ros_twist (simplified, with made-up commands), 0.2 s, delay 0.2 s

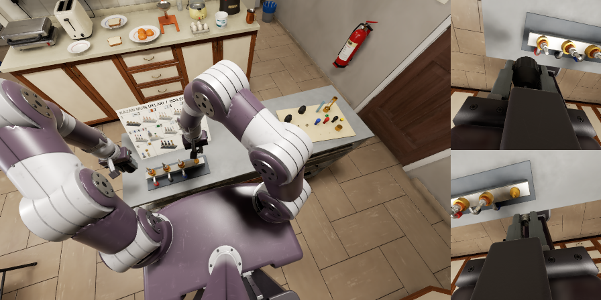R 376 9 1034, 1 0 -100, 0 -100 0, 15. L 372 310 1046, 0 -1 -100, 1 -100 1, 42. Base. Camera 3 -12 1714, 45 -13 -89, -27 -96 0

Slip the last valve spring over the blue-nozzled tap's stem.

right_twist: {linear: {x: 0.000, y: 0.000, z: 0.000}, angular: {x: 0.00, y: 0.00, z: 0.00}}
right_gripper: {position: 0.012}
left_twist: {linear: {x: 0.000, y: 0.000, z: 0.000}, angular: {x: 0.00, y: 0.00, z: 0.00}}
left_gripper: {position: 0.039}
cmd_vel: {linear: {x: -0.003, y: 0.122}, angular: {z: 0.00}}
